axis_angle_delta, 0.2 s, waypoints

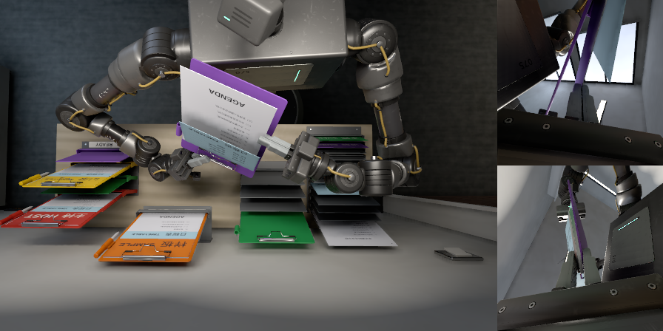R 325 -182 1192, -8 78 62, -73 38 -57, 12. L 305 -24 1370, -49 -87 8, 81 -42 42, 0. Base. Camera 391 -56 2106, -4 -1 -100, 6 100 -1

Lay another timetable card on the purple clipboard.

right position: 0.0 -0.1 0.0; rotation: 0.85 -0.51 0.09 0.3; gripper: 0.0
left position: -0.5 0.7 -0.3; rotation: -0.40 -0.92 0.01 2.7
base: 0.0 0.0 -0.1
